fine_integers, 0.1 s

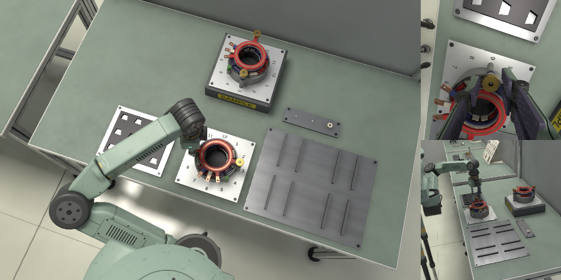R 546 129 119, 0 0 -100, 96 30 0, 32. Base. Camera 246 -37 1193, 30 11 -95, 33 -94 0
54595,12902,11859,18627,25276,19,3238,0,0,0

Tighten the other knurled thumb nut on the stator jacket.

54569,12900,11841,16474,26729,17,1842,8,-8,0
